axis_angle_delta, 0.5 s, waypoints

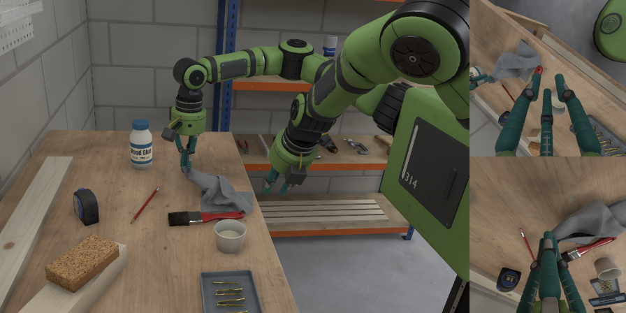R 509 -384 82, 1 -1 -100, -100 -3 -1, 4. L 329 -194 121, 8 -45 -89, -83 47 -31, 27. Camera 558 530 538, -17 -89 -43, -99 15 7

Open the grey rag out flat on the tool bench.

right position: 1.9 -1.1 -1.8; rotation: -0.25 0.13 0.96 0.7; gripper: 0.6
left position: 0.2 -1.0 -0.6; rotation: -0.15 0.42 0.90 5.8
